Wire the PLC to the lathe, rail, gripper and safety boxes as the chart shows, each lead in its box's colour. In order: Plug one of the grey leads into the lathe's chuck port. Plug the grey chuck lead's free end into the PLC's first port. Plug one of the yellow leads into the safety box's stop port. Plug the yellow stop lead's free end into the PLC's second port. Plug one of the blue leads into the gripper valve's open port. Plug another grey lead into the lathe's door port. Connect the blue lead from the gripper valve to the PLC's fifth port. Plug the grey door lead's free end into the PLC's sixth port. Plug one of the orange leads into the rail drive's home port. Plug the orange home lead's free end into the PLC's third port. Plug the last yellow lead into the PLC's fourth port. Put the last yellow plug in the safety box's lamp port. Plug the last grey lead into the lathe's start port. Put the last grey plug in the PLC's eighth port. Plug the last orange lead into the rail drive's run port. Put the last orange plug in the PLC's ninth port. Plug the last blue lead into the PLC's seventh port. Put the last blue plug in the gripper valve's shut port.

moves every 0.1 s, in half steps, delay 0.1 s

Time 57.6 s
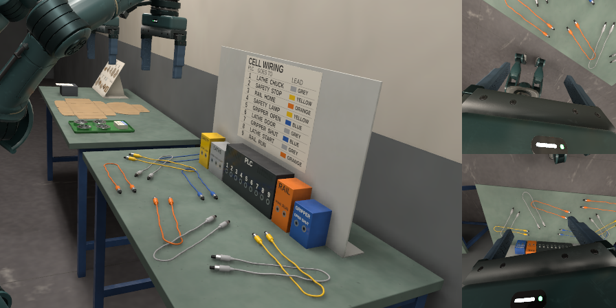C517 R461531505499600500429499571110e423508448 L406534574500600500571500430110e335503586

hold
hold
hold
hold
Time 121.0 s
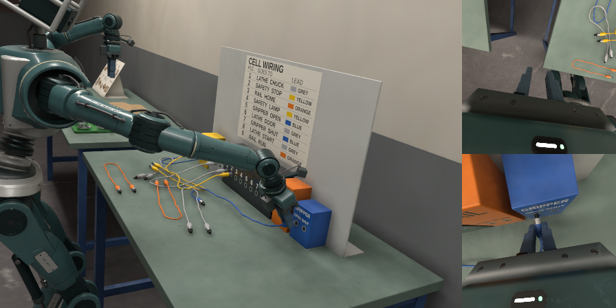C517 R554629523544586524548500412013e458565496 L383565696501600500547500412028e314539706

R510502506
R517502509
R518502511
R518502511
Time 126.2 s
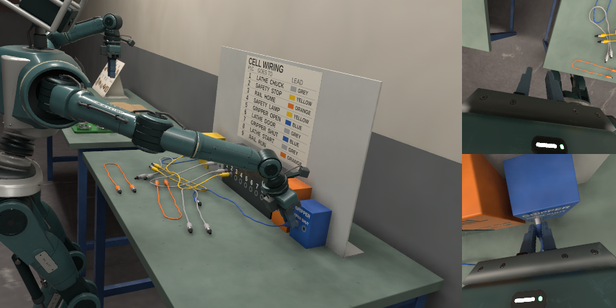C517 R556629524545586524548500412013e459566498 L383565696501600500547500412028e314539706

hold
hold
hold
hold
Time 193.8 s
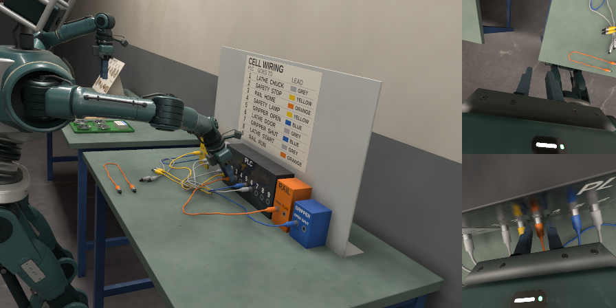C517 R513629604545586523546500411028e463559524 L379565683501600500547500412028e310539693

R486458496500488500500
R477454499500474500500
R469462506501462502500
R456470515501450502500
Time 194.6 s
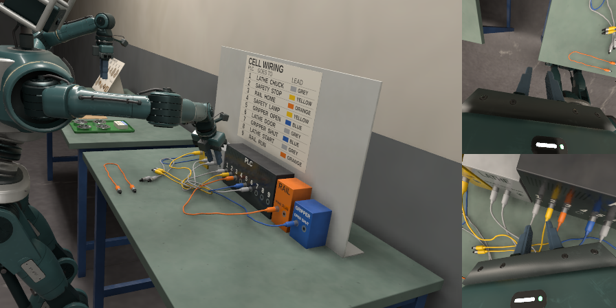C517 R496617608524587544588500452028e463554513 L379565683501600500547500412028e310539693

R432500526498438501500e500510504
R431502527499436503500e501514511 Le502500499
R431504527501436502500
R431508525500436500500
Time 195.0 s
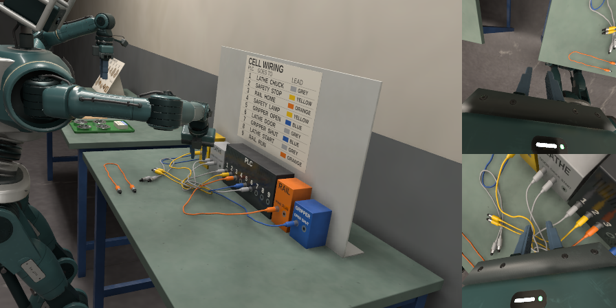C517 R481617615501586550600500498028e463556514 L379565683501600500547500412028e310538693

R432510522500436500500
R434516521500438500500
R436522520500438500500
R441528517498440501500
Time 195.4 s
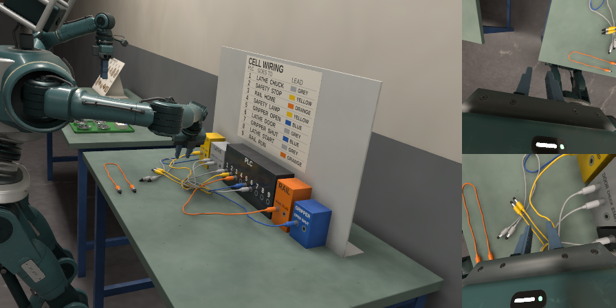C517 R466619619478586545589500545028e463561520 L379565683501600500547500412028e310538693

R450530512500446500500
R463526507500456500500
R475520505500468500500
R486512503500484500500
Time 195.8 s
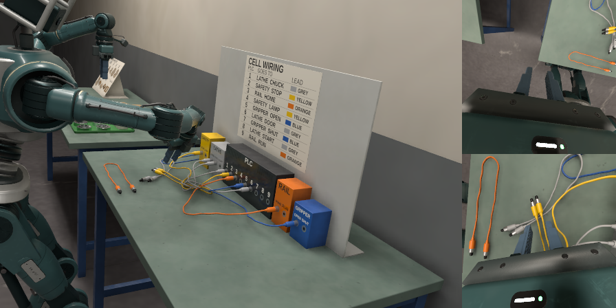C517 R455625622462586533566500575028e462566529 L379565683501600500547500412028e310538693

hold
hold
hold
hold
R481500515500500500492
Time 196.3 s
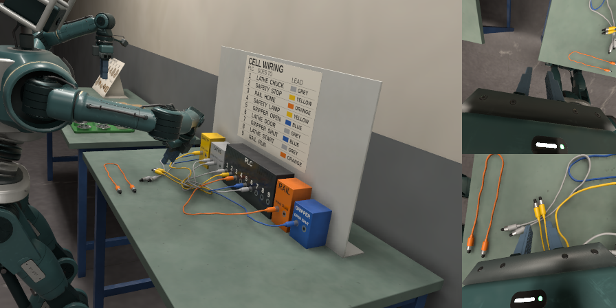C517 R454626622461586532563500577028e462568531 L379565683501600500547500412028e310538693

R462500530
R452500538499498498500
R449498540
R447500541
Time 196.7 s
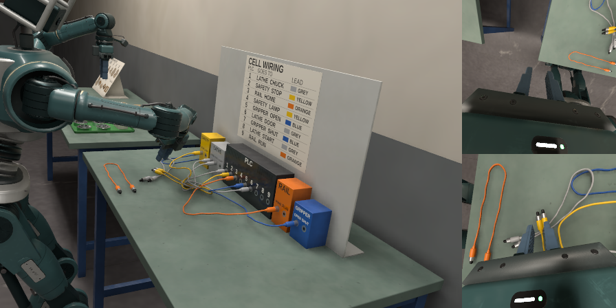C517 R446626629461587531563500578020e461568536 L379565683501600500547500412028e310538693

R451506539e490496535
R457520533
R468534525
R482548512
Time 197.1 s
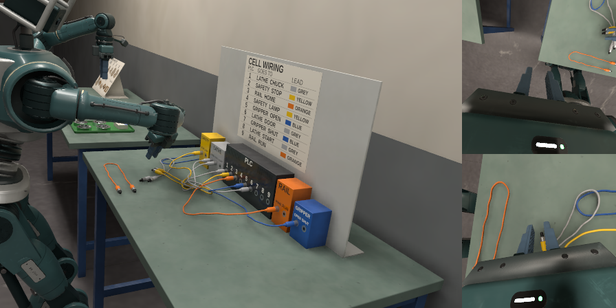C517 R436629637461587531563500578020e459568544 L379565683501600500547500412028e310539693

R496554505
R500546500
R500532500
hold
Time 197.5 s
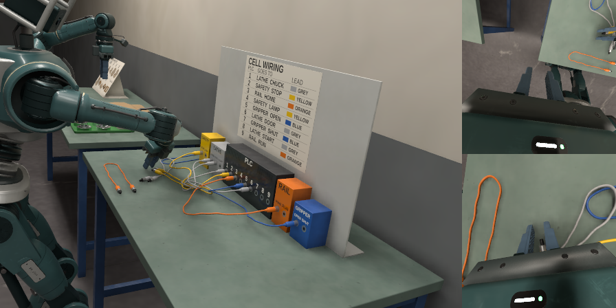C517 R434638638461587531563500578020e457574547 L379565683501600500547500412028e310539693

R500504500
hold
hold
R510500490
R520500482
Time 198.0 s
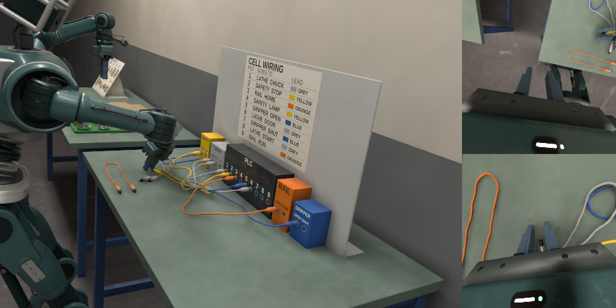C517 R434640638461587531563500578020e456574547 L379565683501600500547500412028e310539693

R526500481
R524500482
R523500480
R523500480
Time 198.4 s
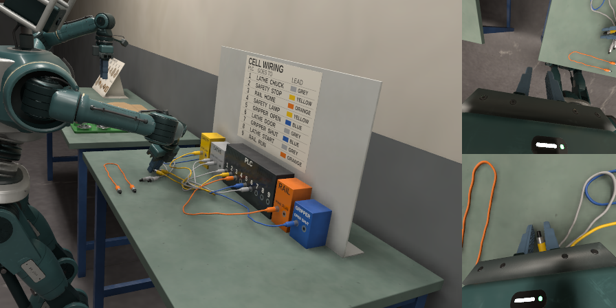C517 R440640633461587531563500578020e458574543 L379565683501600500547500412028e310539693

R524500482
R522500483
R514500488
hold
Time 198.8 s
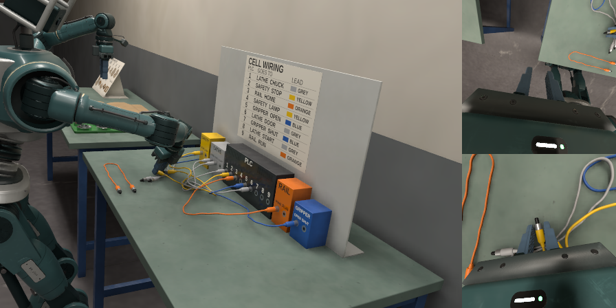C517 R445640629461587531563500578020e459574539 L379565683501600500547500412028e310539693

hold
hold
hold
hold
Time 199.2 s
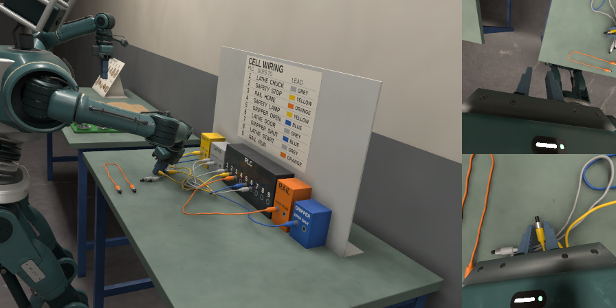C517 R445640629461587531563500578020e459574539 L379565683501600500547500412028e310539693

R507500496
R512500493
R510500494
hold
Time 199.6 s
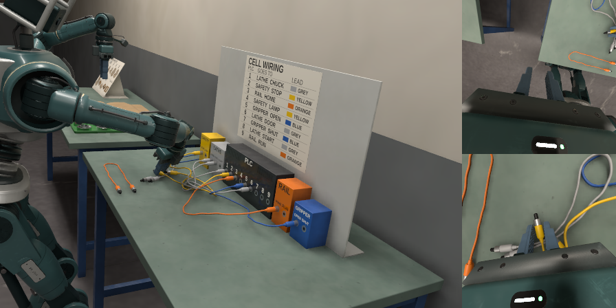C517 R446640628461587531563500578020e459574538 L379565683501600500547500412028e310539693

hold
hold
hold
hold
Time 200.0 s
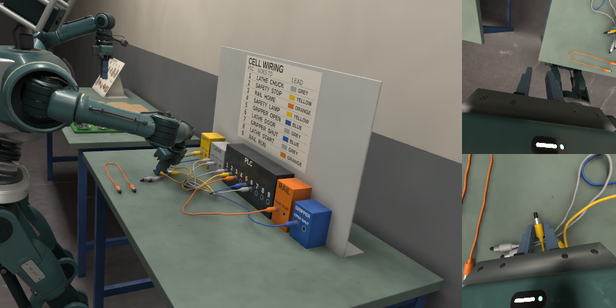C517 R446640628461587531563500578020e459574538 L379565683501600500547500412028e310539693

hold
hold
hold
hold
R500500500500500500480
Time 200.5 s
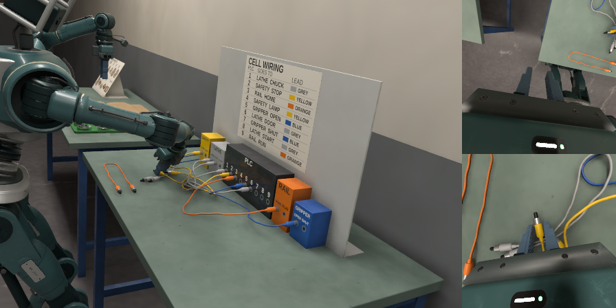C517 R446640628461587531563500578020e459574538 L379565683501600500547500412028e310539693

hold
hold
hold
hold
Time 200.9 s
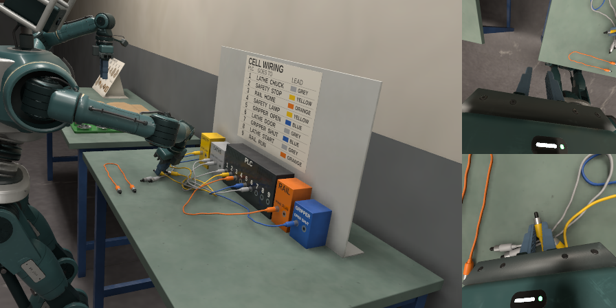C517 R446640628461587531563500578013e459574538 L379565683501600500547500412028e310539693

hold
R500478500500502500500
R501456502500508500500
R504442503500522500500
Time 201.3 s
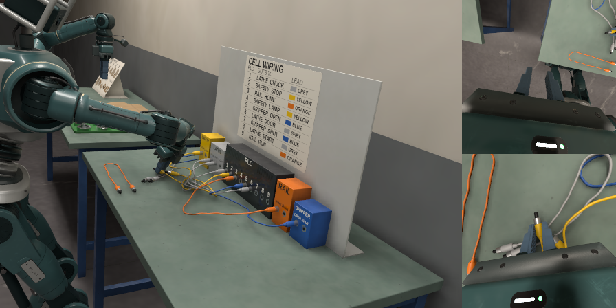C517 R447637628462587532564500577013e460573537 L379565683501600500547500412028e310539693

R509434500500538500500
R522426490500552500500e515440453
R534422479501560502500
R551432465501564502500
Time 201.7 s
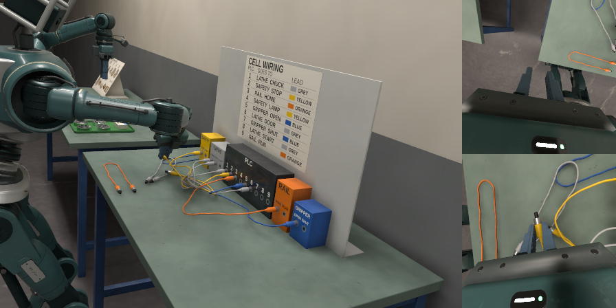C517 R450622627474587542585500552013e462563530 L379565683501600500547500412028e310539693

R565450452500564500500
R576468444500566500500
R580484439500566500500
R581496436500566500500
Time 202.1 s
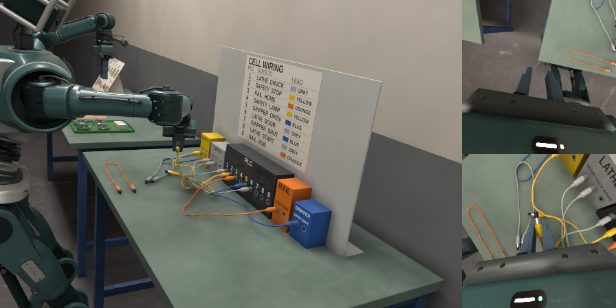C517 R465612616497586550600500505013e463553515 L379565683501600500547500412028e310539693

R580504435500566500500
R583508435500566500500
R584512437500566500500e493490472
R585520443500564500500
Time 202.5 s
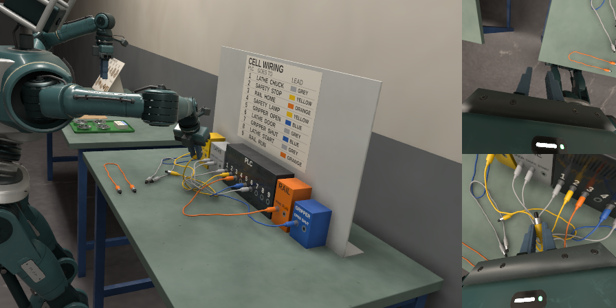C517 R483613601521586546590501457013e461551504 L379565682501600500547500412028e310539693

R585528450499564498500
R576538460497560499500
R566542475500554500500
R549542489500540500500
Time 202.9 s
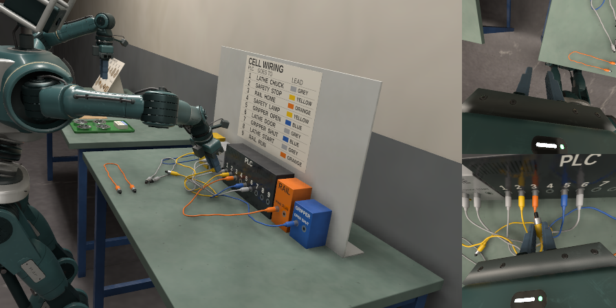C517 R499619592538587532565500424013e461552503 L379565682501600500547500412028e310539693

R536538498499524498500
R526532506499512498500
R520528507
R512518505
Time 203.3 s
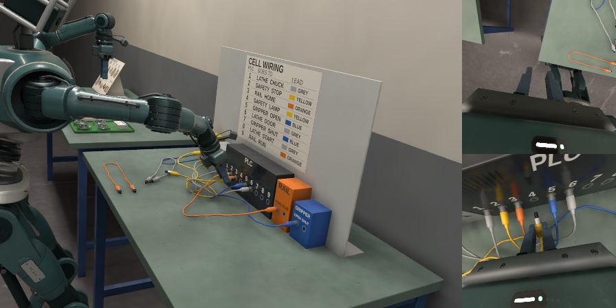C517 R509628592544587523547500412013e463557510 L379565683501600500547500412028e310539693

hold
hold
hold
hold
R513498507
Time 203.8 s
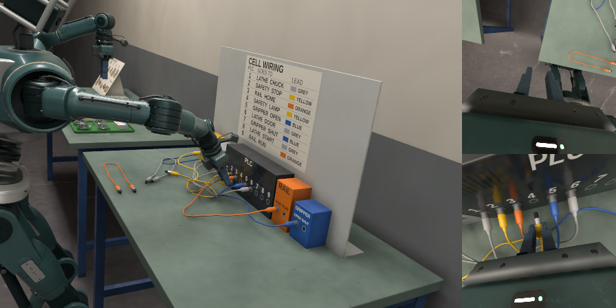C517 R510630592544587523547500412013e463558511 L379565683501600500547500412028e310539693

R523498512500502500500
R520500512
R514500508
R513500507502500499500
